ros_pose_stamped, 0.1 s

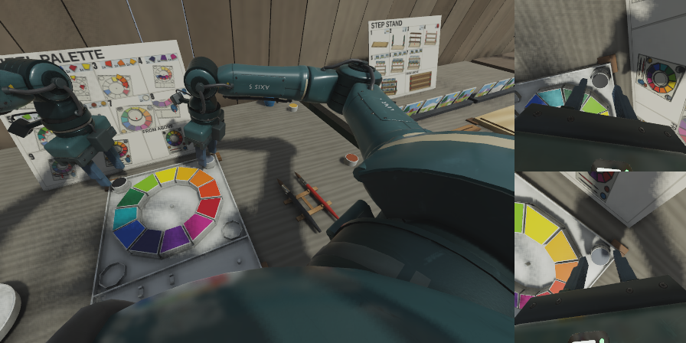R 487 -194 39, 13 8 -99, 54 -84 0, 47. L 553 22 58, 0 0 -100, 74 -67 0, 47. Base. Head -39 46. Camera 92 -51 382, 54 -44 -72, -63 -78 0
right_pose: {position: {x: 0.4870, y: -0.1938, z: 0.0389}, orientation: {x: -0.956, y: -0.282, z: -0.076, w: 0.022}}
right_gripper: {position: 0.0467}
left_pose: {position: {x: 0.5528, y: 0.0225, z: 0.0583}, orientation: {x: -0.914, y: -0.406, z: 0.002, w: 0.000}}
left_gripper: {position: 0.0467}
base: {forward: 0.0000, left: 0.0000, turn_left: 0.000}
head: {pan: -0.681, tilt: 0.799}

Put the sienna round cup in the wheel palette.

right_pose: {position: {x: 0.4877, y: -0.1937, z: 0.0531}, orientation: {x: -0.956, y: -0.283, z: -0.075, w: 0.022}}
left_pose: {position: {x: 0.5529, y: 0.0224, z: 0.0583}, orientation: {x: -0.914, y: -0.406, z: 0.002, w: 0.000}}
base: {forward: 0.0000, left: -0.0001, turn_left: 0.000}
head: {pan: -0.679, tilt: 0.798}
